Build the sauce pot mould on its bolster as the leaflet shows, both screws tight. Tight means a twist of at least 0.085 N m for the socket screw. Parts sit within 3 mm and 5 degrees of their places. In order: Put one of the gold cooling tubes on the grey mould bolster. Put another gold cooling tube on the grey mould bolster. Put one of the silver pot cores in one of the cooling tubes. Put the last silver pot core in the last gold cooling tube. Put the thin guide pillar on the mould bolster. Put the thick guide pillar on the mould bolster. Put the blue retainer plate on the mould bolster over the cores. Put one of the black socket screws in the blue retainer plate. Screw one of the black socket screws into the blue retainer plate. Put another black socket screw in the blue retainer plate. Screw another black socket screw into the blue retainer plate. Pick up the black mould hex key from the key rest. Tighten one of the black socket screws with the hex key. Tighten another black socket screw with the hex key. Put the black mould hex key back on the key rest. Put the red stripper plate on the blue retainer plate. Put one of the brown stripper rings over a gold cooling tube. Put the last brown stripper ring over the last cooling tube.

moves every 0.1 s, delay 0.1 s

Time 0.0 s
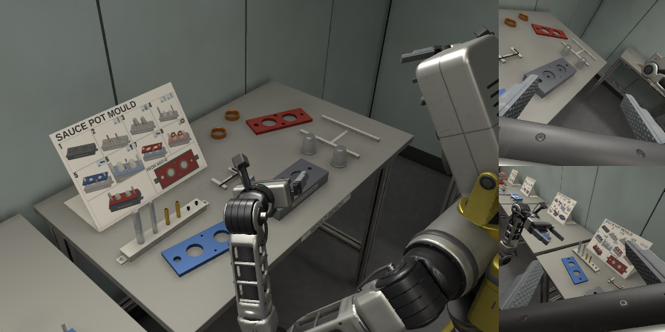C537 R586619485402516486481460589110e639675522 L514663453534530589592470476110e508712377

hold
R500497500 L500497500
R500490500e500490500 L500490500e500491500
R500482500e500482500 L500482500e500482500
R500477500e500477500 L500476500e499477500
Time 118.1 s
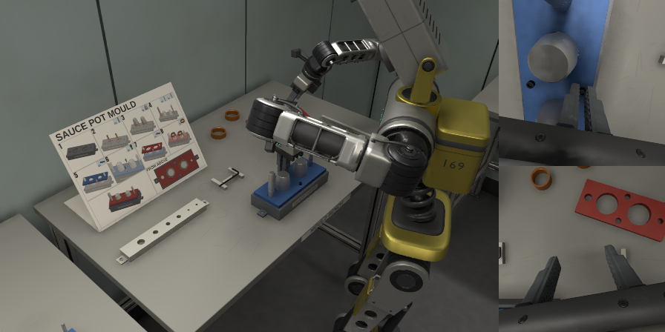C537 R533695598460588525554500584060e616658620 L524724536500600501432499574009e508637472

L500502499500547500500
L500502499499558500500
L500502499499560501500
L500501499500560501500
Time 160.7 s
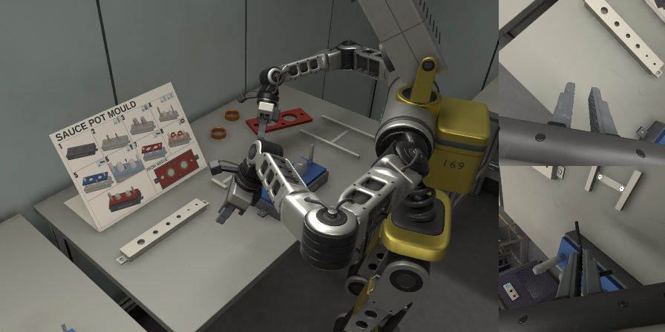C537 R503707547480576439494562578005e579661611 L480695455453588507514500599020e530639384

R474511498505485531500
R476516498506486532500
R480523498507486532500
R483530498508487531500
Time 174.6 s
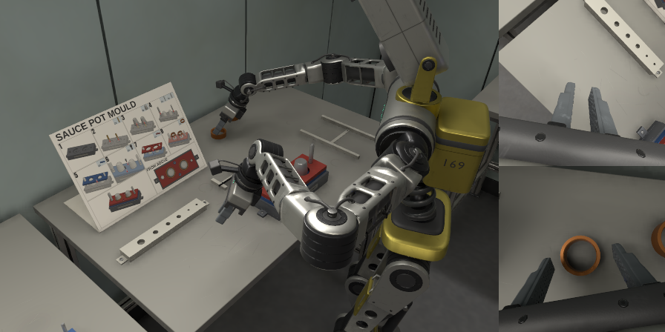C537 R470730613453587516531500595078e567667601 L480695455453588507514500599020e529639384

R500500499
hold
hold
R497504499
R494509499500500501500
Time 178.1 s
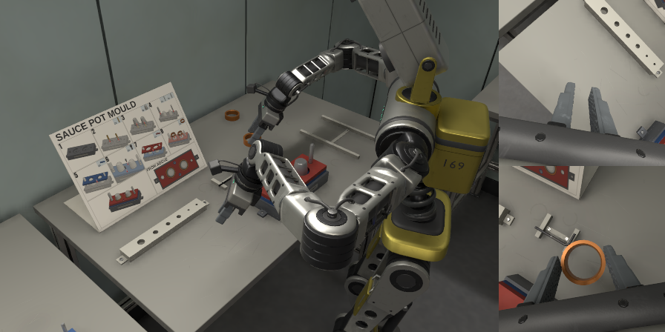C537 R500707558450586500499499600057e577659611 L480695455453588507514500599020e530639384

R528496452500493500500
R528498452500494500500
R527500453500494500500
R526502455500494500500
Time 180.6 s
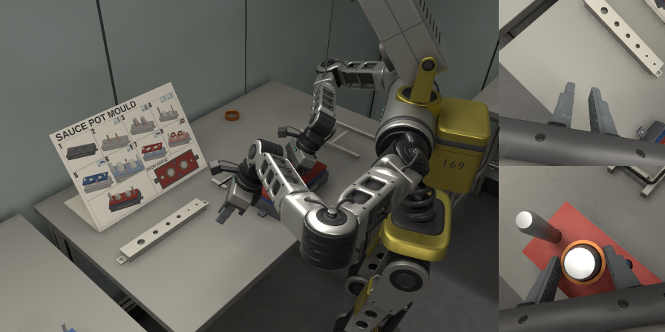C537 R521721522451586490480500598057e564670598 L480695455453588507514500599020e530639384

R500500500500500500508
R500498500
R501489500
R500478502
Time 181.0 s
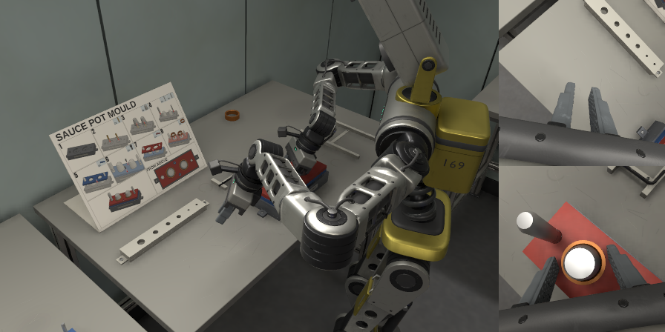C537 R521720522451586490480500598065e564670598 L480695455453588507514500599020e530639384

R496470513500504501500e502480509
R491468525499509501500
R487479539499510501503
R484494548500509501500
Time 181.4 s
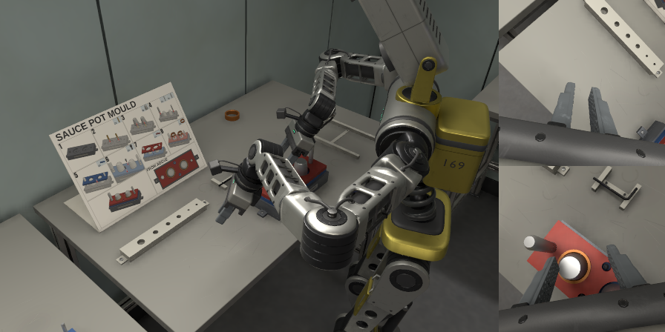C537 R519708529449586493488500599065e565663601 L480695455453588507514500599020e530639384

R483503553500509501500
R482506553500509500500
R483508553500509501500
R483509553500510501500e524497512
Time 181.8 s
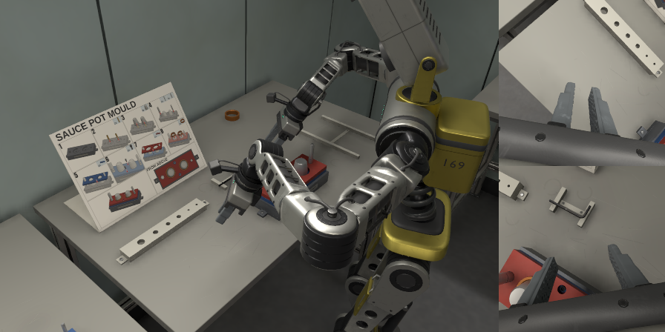C537 R511709552448585500501500600068e578660611 L480695455453588507514500599020e530639384

R483509554500511501503e521497510
R482508554501512501500e515496507
R483508553501512501500
R483508553501512502500
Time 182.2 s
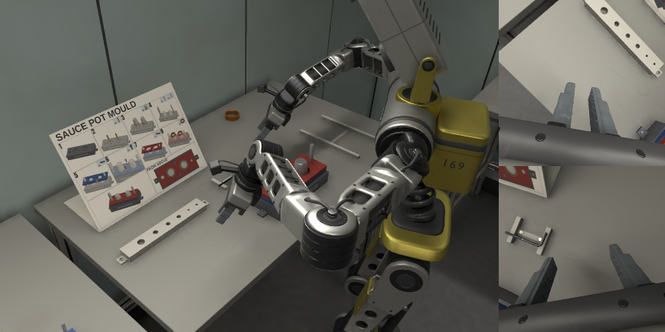C537 R504713575448585509518500598071e587659615 L480695455453588507514500599020e530639384

R484509553500512502500
R483508553500511501500
R483508553501511501500
R483508553501511501503
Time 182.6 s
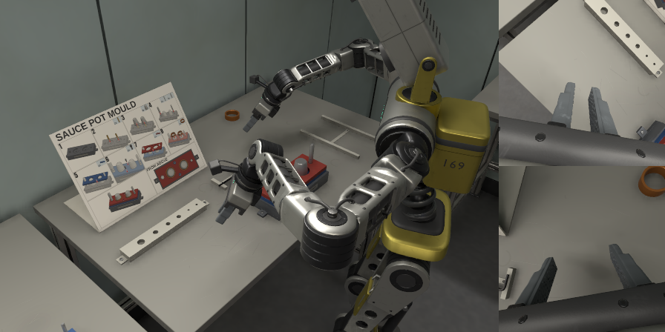C537 R496717598449584518534501594071e590660616 L480695455453588507514500599020e530639384

R484509552501511501500
R484509552500510501500
R483510552500508501500e485502494
R483511551501507501500e482502492
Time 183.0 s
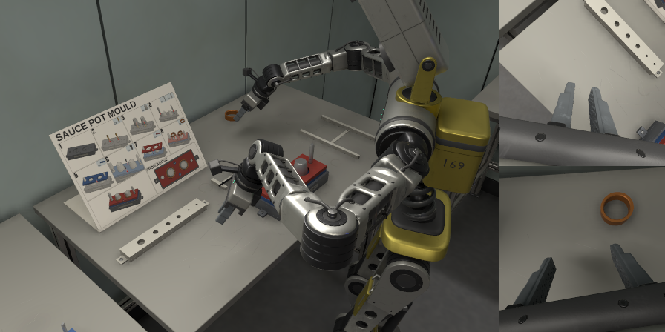C537 R489721621451583526548501587074e587662615 L480695455453588507514500599020e530639384

R484513549501508501500
R486516544501509501500
R490517530501508501503
R495516516501506501500
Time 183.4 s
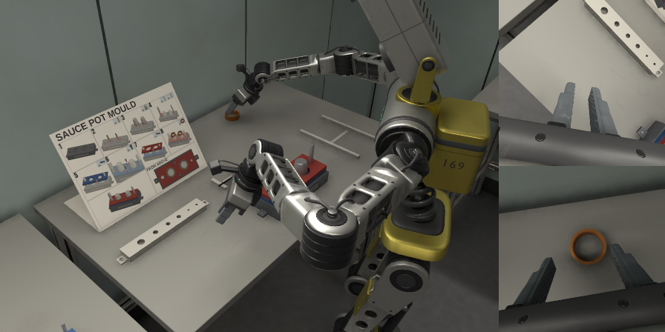C537 R483727641454582533559500581074e578664610 L480695455453588507514500599020e530639384

R497510506
hold
hold
R500500499
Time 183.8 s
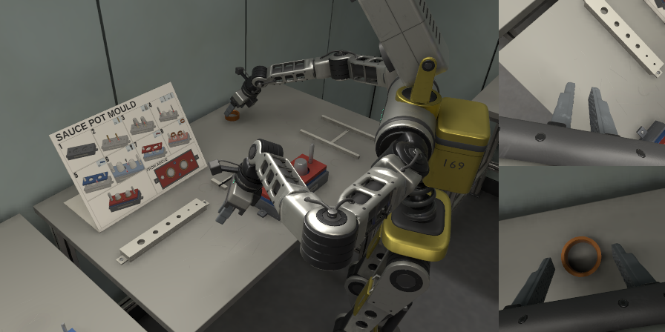C537 R482731644455582535562501579077e574667607 L480695455453588507514500599020e530639384

hold
hold
R497504501
R494507502
R494509502
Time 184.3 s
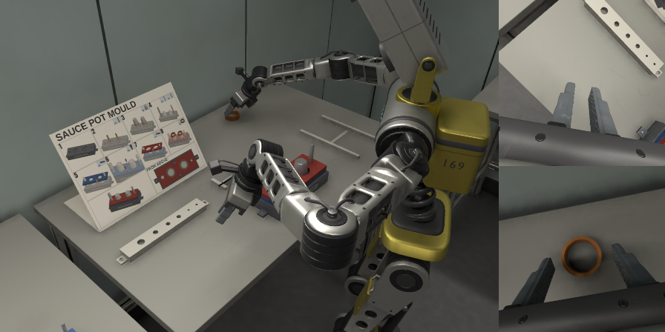C537 R481731644455582535562501579077e574667607 L480695455453588507514500599020e530639384

R496507503
R498504502
hold
hold
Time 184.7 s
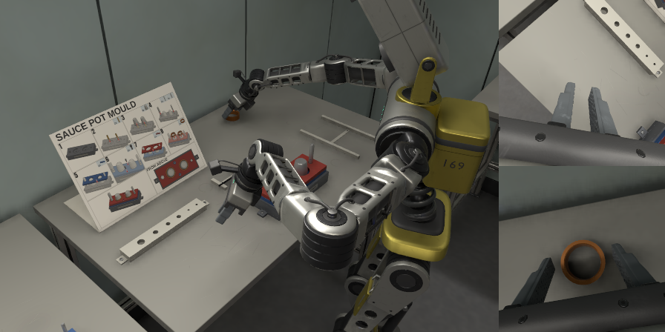C537 R480734645455582535562501579077e570669604 L480695455453588507514500599020e530639384

R500500500501500500460
R500500500501500500460
R500500500500500500460
R501500500500500500490
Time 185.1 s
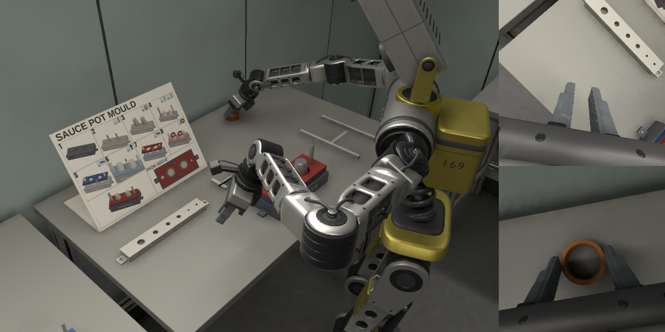C537 R479734645454582536562500579057e570669604 L480695455453588507514500599020e530639384

R501500500500500500490
R500500501500500499490
hold
hold
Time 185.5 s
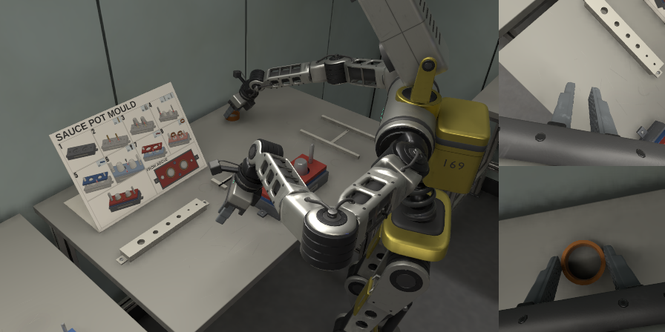C537 R480734645455582535562500579057e570669604 L480695455453588507514500599020e530639384

hold
hold
hold
R501490498500501500500
R503480494
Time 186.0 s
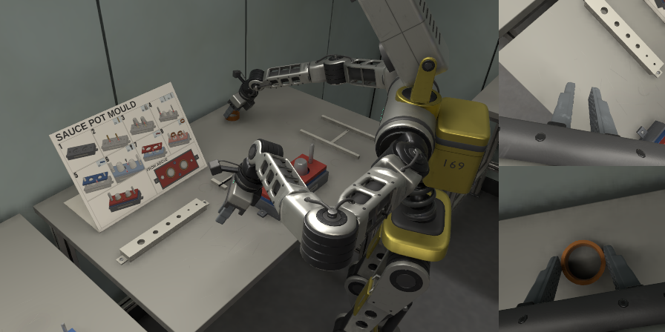C537 R480734645455582535562500579057e570669603 L480695455453588507514500599020e530639384

R509473482500501501500
R516473469500502500500
R521476461500502500500
R523482457499502500500
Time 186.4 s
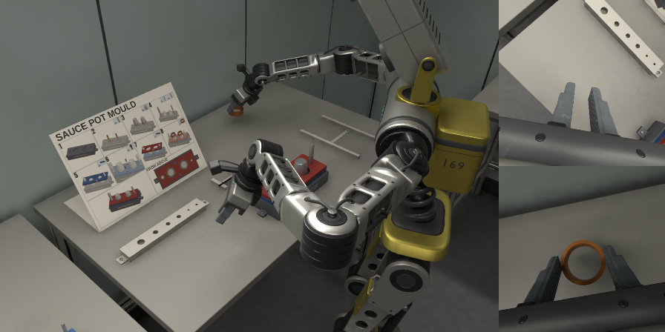C537 R485723636456582537564500577057e578663610 L480695455453588507514500599020e530639384

R524486455
R524488455500502500500
R524489455500502500500
R524489454499502499500
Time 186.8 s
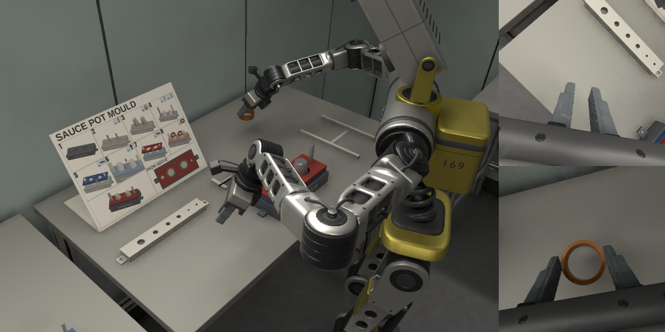C537 R495717616456581538566500575057e587660615 L480695455453588507514500599020e530639384

R524489454499502499500e501495501
R523489455500502500500e498495500
R524490455500502500500
R524489454500502499500
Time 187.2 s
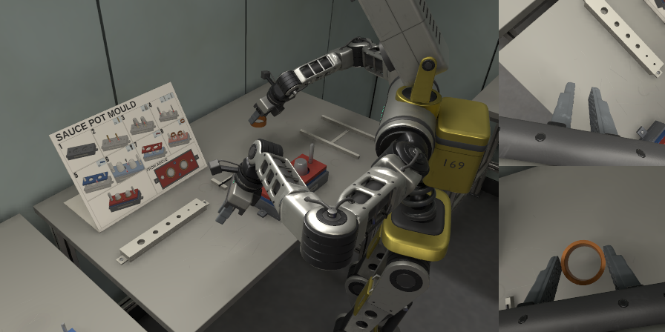C537 R505712597457582539568500574057e589659616 L480695455453588507514500599020e530639384

R523489454500503499500
R523489453
R524490454500502500500
R524489454500502500500e472500485
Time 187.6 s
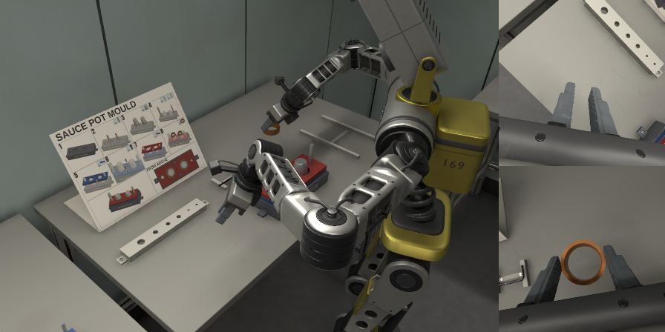C537 R516707578459582540570500571057e583660614 L480695455453588507514500599020e529639384

R524489453499502499500e466489482
R524490453499502499500e462481478
R524492453500502499500e458474472
R524495454500502499500e457473464
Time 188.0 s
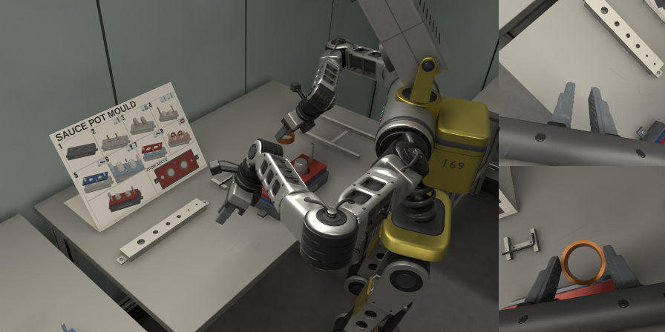C537 R526703558460582541572501569057e570656606 L480695455453588507514500599020e529639384

R523502456500502500500e459475459 Le500500500
R520509461500502500500e464478456
R513515476e477484467
R505516490500501499500e489491483
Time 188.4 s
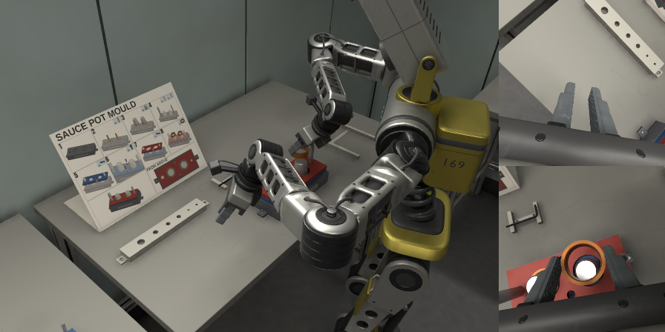C537 R535705541461582543574500567057e553646590 L480695455453588507514500599020e529639384

R501511498e496496494
R500503500
hold
hold
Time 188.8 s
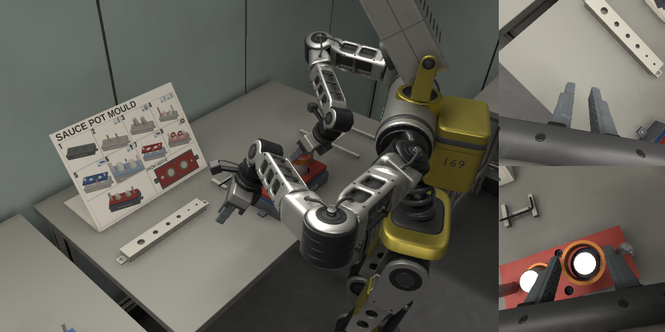C537 R536709540462582543575500567057e550643585 L480695455453588507514500599020e529639384

R500501500e500498499
R500503500e499494497
R501509499e497495494
R501514499e496500493
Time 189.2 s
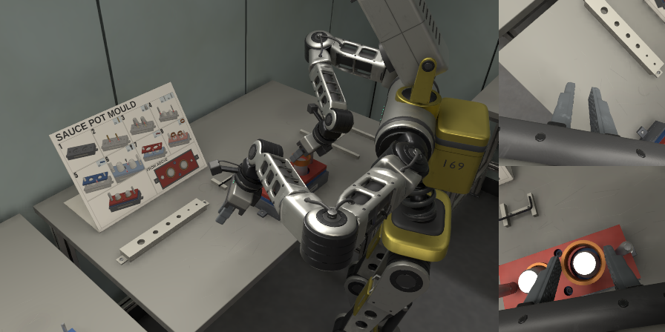C537 R536710540462582543575500567057e550642585 L480695455453588507514500599020e530640384

R500517500e497507496
R500517500e498511498
R500515500e498509497
R500511500
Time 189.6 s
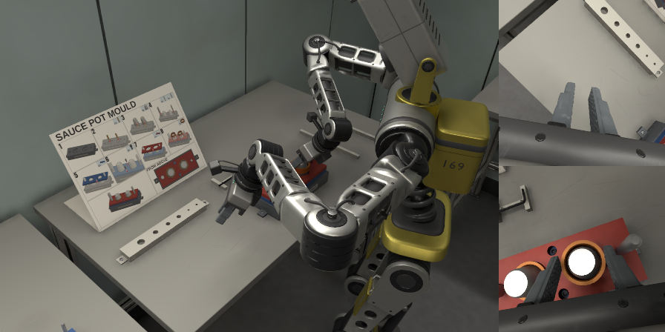C537 R536717540462582543575500567057e548644582 L480695455453588507514500599020e530640384

R500508500
R500509500
R500508499
hold
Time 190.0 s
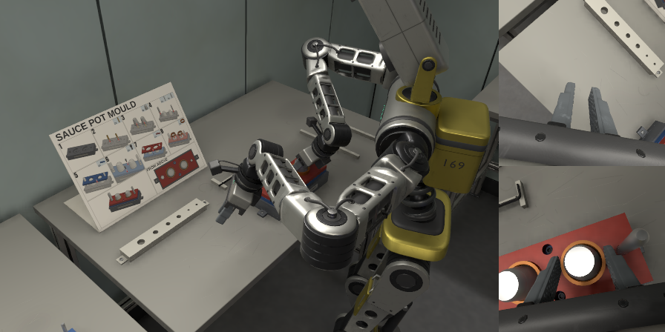C537 R536721540462582543575500567057e548647582 L480696455453588507514500599020e530639384

hold
hold
R500500500500500500510
R500500500500500500508
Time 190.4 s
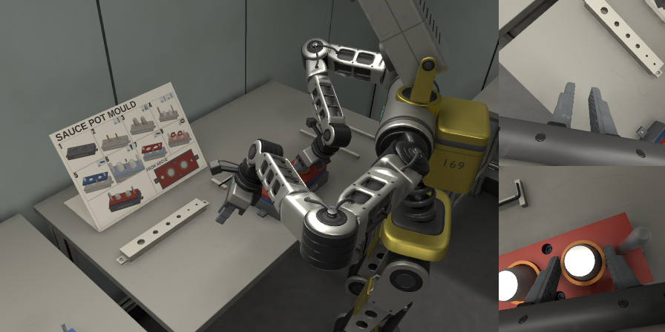C537 R536721540462582543575500567059e548647582 L480695455453588507514500599020e530639384

R500498500
R500490500
R499479501
R496467503499496499500
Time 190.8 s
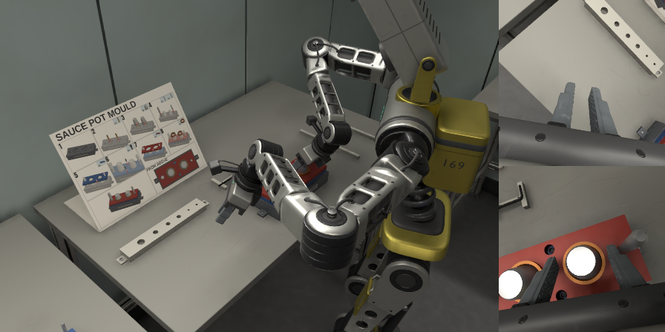C537 R536718540462582543575500567065e548646582 L480695455453588507514500599020e530639384

R490461506499492499500
R479465514498488498500
R470474522498486497500e533475535
R471482526498484497500
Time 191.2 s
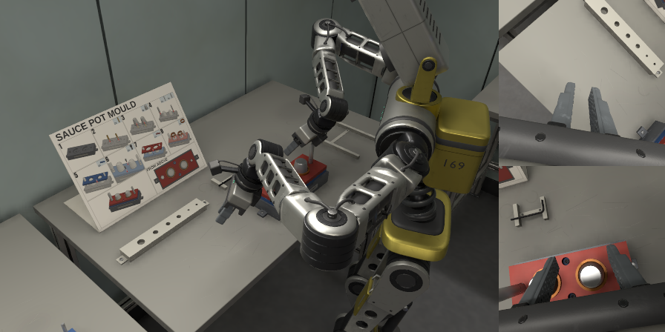C537 R530703544459584535565500576065e555635591 L480695455453588507514500599020e530639384

R478486528498483497500
R489487534498483497500
R498486540498484497500
R507486542498486498500
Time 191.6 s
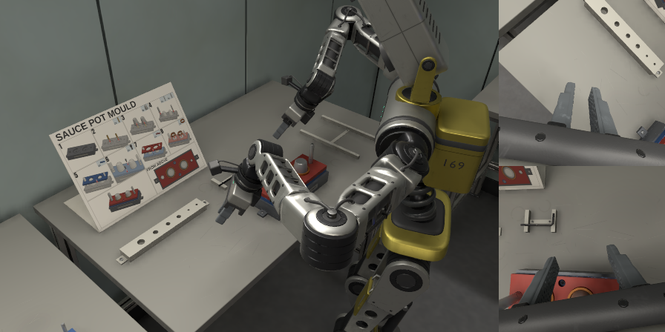C537 R522697557456587522545500590065e573630606 L480695455453588507514500599020e530639384

R511487539499489498500
R511491530500493499500e545503515
R508494520500496499500
R504497510
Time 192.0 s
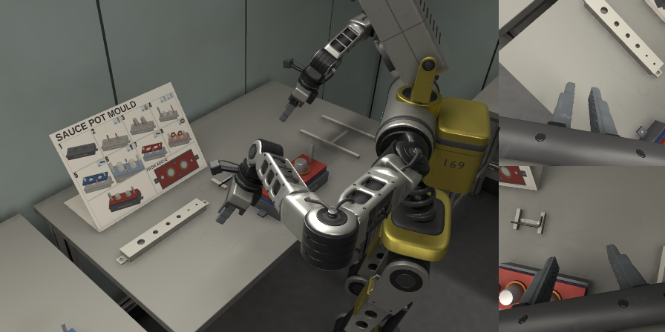C537 R526692572455588514531501595065e597632617 L480695455453588507514500599020e530639384

R501499503
R500500500501500500500
hold
hold
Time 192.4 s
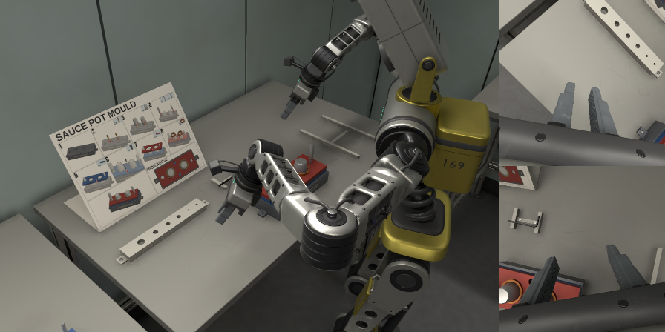C537 R527691574455588514530500595065e600633618 L480695455453588507514500599020e530639384

hold
hold
hold
hold
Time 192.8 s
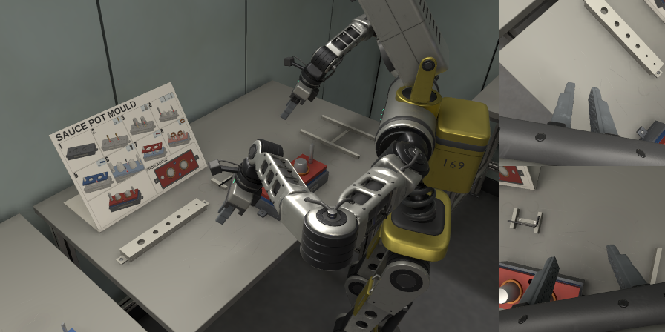C537 R527691574455588514530500595065e600633618 L480695455453588507514500599020e530639384

hold
hold
hold
hold
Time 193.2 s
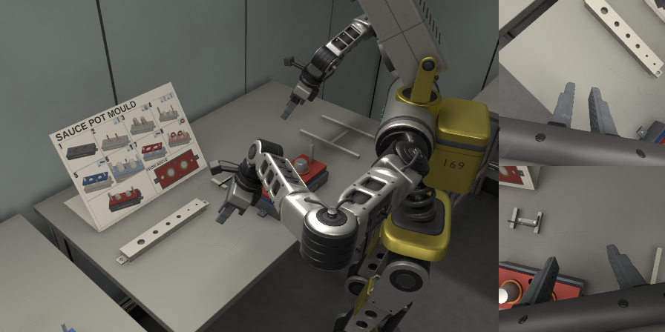C537 R527691574455588514530500595065e600633618 L480695455453588507514500599020e529639384

done
